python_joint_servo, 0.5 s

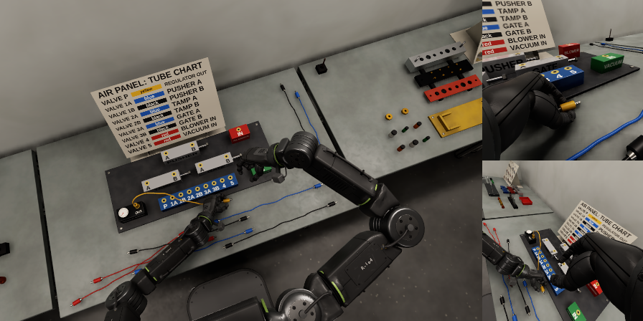R joints 89 78 -74 116 116 -63 10, 432 -223 378, -24 35 -90, 82 58 0, 14, tips 12 21 104, 13 58 105, 6 37 62, -8 34 56, -18 33 50. L joints 30 10 -74 80 -9 -31 94, 466 -148 12, 5 -62 -78, -98 13 -17, 9, tips 16 -24 104, 12 -56 105, 5 -36 62, -8 -33 55, -18 -32 50. Torso joints 848. Base. Camera 186 -123 1220, 33 -11 -94, -34 -94 -1
right.servo_j([1.547, 1.356, -1.295, 2.026, 2.019, -1.108, 0.173])
right.gripper.move(0.014)
right.move_thumb(0.012, 0.021, 0.104)
right.move_index(0.013, 0.058, 0.105)
right.move_middle(0.006, 0.037, 0.062)
right.move_ring(-0.008, 0.034, 0.056)
right.move_little(-0.018, 0.033, 0.050)
left.servo_j([0.524, 0.176, -1.284, 1.389, -0.151, -0.537, 1.636])
left.gripper.move(0.009)
left.move_thumb(0.016, -0.024, 0.104)
left.move_index(0.012, -0.056, 0.105)
left.move_middle(0.005, -0.036, 0.062)
left.move_ring(-0.008, -0.033, 0.055)
left.move_little(-0.018, -0.032, 0.050)
torso.move(0.848)
base.move(0.000, 0.000, 0.000)

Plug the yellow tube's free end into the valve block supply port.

right.servo_j([1.548, 1.354, -1.295, 2.023, 2.020, -1.109, 0.173])
right.move_thumb(0.013, 0.021, 0.104)
right.move_middle(0.006, 0.037, 0.061)
right.move_ring(-0.009, 0.034, 0.056)
right.move_little(-0.017, 0.033, 0.050)
left.servo_j([0.521, 0.172, -1.282, 1.378, -0.160, -0.531, 1.638])
left.gripper.move(0.000)
left.move_thumb(0.013, -0.030, 0.105)
left.move_index(0.013, -0.047, 0.105)
left.move_middle(0.005, -0.037, 0.062)
left.move_little(-0.017, -0.032, 0.050)
